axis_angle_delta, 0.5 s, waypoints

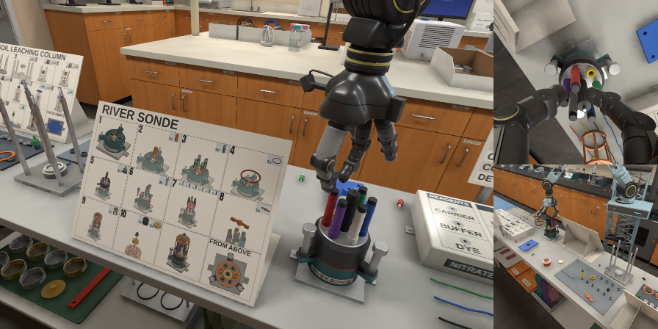R 434 -540 220, 0 0 -100, 73 -68 0, 22, tips 0 -23 176, 30 125 157, 0 22 178, -30 124 157. Base. Camera 3 -413 480, 86 6 -51, 11 -99 6

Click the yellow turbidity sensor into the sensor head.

position: 9.7 -1.2 0.8; rotation: 0.03 0.01 -1.00 6.1; gripper: 2.7; thumb: 0.0 -0.3 0.0; index: 0.0 0.0 0.0; middle: 0.0 0.2 0.0; ring: 0.0 0.0 0.0
base: 0.0 0.0 0.0
